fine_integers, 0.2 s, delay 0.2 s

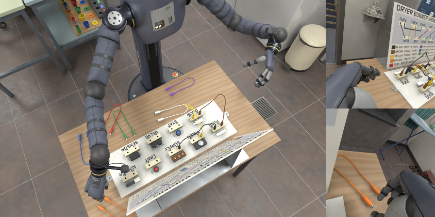R 653 -608 64, -3 -2 -100, 68 -73 0, 11, tips 14 28 125, 15 65 125, 6 43 74, -10 40 66, -22 39 59. L 539 235 139, -15 -79 -59, -96 25 -9, 96, tips 15 12 123, 21 -106 124, 4 -106 125, -13 -107 122, -28 -104 102. Camera 941 -442 1131, -42 20 -89, 51 86 -4
65258,-60838,6435,29144,11495,-535,1085,1439,2848,12464,1544,6532,12519,615,4333,7407,-976,3993,6578,-2151,3916,5947,53904,23548,13943,13814,-18741,8013,9600,1504,1197,12309,2109,-10565,12424,402,-10619,12530,-1254,-10691,12154,-2814,-10437,10222

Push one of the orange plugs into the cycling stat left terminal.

66799,-62154,3784,29047,11454,-639,1106,1393,2800,12465,1531,6509,12512,573,4370,7370,-980,3989,6584,-2126,3980,5919,53892,23554,13938,13805,-18742,8012,9600,1502,1196,12309,2111,-10564,12424,402,-10618,12530,-1256,-10691,12154,-2815,-10436,10223
